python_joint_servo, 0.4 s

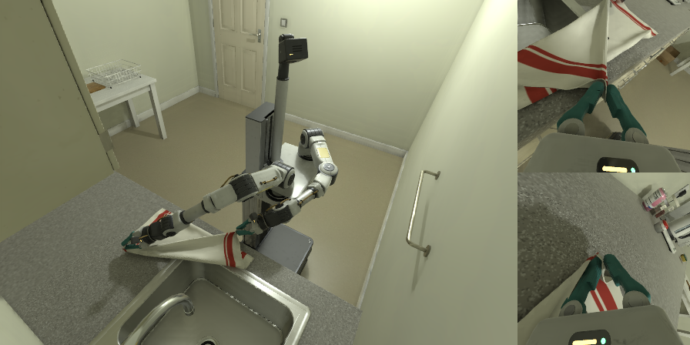R joints 93 62 -40 75 27 -9 136, -301 -751 950, -67 -62 -40, -61 15 78, 2. L joints -45 94 88 64 138 -38 -56, 26 -458 949, -69 -58 -44, -66 75 4, 2. Torso joints 622. Camera 415 -995 1837, -38 66 -65, 85 53 3
right.servo_j([1.617, 1.084, -0.696, 1.302, 0.466, -0.149, 2.369])
right.gripper.move(0.002)
left.servo_j([-0.780, 1.636, 1.542, 1.113, 2.402, -0.658, -0.975])
left.gripper.move(0.002)
torso.move(0.622)

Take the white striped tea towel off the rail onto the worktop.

right.servo_j([1.596, 1.123, -0.737, 1.272, 0.510, -0.124, 2.376])
right.gripper.move(0.000)
left.servo_j([-0.782, 1.646, 1.540, 1.112, 2.402, -0.676, -0.983])
left.gripper.move(0.000)
